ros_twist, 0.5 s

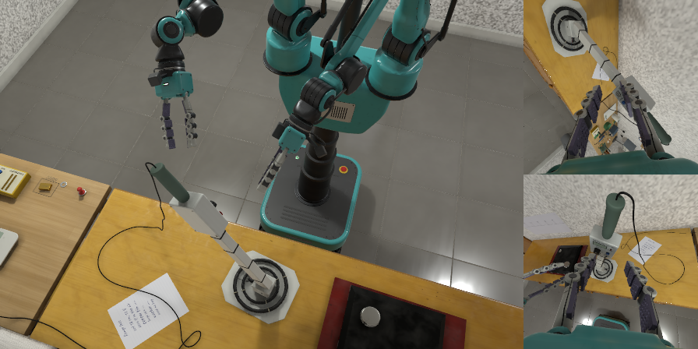R 583 -306 1353, 71 33 -62, 2 -89 -45, 56. L 584 -89 1261, 69 -30 -66, 72 16 68, 37. Camera 1074 62 2173, -48 -16 -86, -30 95 0

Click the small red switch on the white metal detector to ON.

right_twist: {linear: {x: 0.088, y: 0.041, z: -0.028}, angular: {x: 0.07, y: 0.20, z: 0.07}}
right_gripper: {position: 0.050}
left_twist: {linear: {x: 0.057, y: -0.075, z: -0.046}, angular: {x: 0.44, y: -0.11, z: -0.07}}
left_gripper: {position: 0.029}
